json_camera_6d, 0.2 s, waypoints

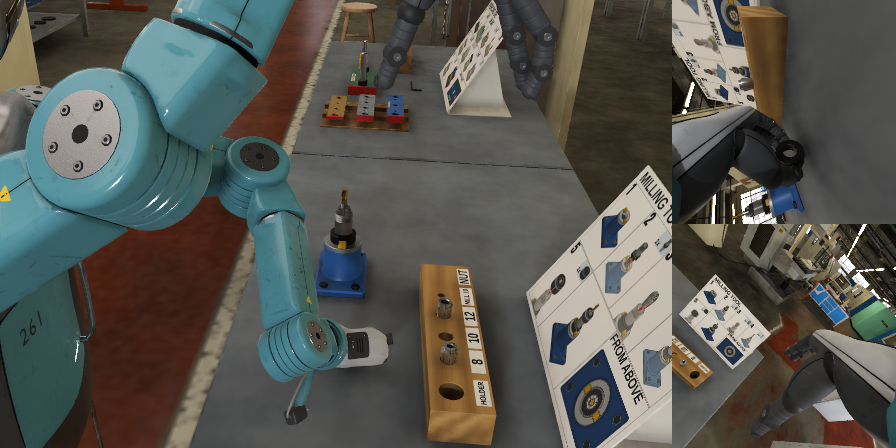R 100 -121 570, -3 88 47, 100 2 3, 96, tips 15 -12 123, 21 106 124, 4 106 125. L 22 190 1037, -17 17 97, -98 6 -18, 36, tips 15 -22 124, 21 -73 126, 3 -73 125. Base. Camera 691, 3 -88 -48
{"right": {"position": [0.100, -0.121, 0.570], "rotation": [-0.017, -0.475, 0.880, 0.999, 0.019, 0.030], "gripper": 0.096, "thumb": [0.015, -0.012, 0.123], "index": [0.021, 0.106, 0.124], "middle": [0.004, 0.106, 0.125]}, "left": {"position": [0.022, 0.190, 1.037], "rotation": [0.095, 0.983, -0.159, -0.981, 0.065, -0.183], "gripper": 0.036, "thumb": [0.015, -0.022, 0.124], "index": [0.021, -0.073, 0.126], "middle": [0.003, -0.073, 0.125]}, "base": [0.000, 0.000, 0.000]}

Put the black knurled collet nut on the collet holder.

{"right": {"position": [0.100, -0.121, 0.570], "rotation": [-0.017, -0.475, 0.880, 0.999, 0.019, 0.030], "gripper": 0.096, "thumb": [0.015, -0.012, 0.123], "index": [0.021, 0.106, 0.124], "middle": [0.004, 0.106, 0.125]}, "left": {"position": [0.022, 0.186, 1.035], "rotation": [0.095, 0.983, -0.159, -0.981, 0.065, -0.184], "gripper": 0.021, "thumb": [0.016, -0.038, 0.121], "index": [0.020, -0.061, 0.123], "middle": [0.004, -0.068, 0.124]}, "base": [0.000, 0.000, 0.000]}
